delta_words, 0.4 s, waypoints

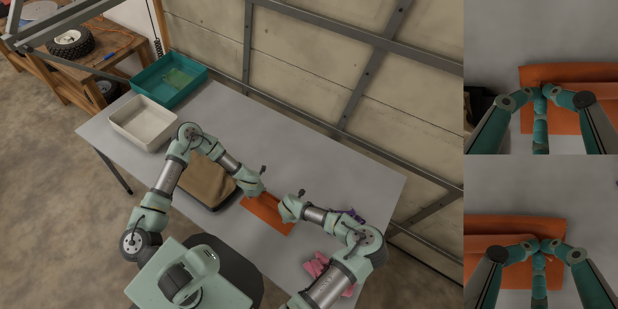R 252 1101 425, 18 95 25, 42 15 -90, 3, tips 0 -11 146, 6 3 147, -10 2 145. L 104 1098 536, 19 95 25, 98 -16 -13, 0, tips 0 11 147, 4 -4 147, -6 -4 146. Base. Camera 1959, 0 83 56, 100 0 0

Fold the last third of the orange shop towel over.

R left 2 near 3 close 3t500508496i487493492m510498495 L left 3 down 2 near 3 tipaway 0 close 1t500491495i490508493m508505495
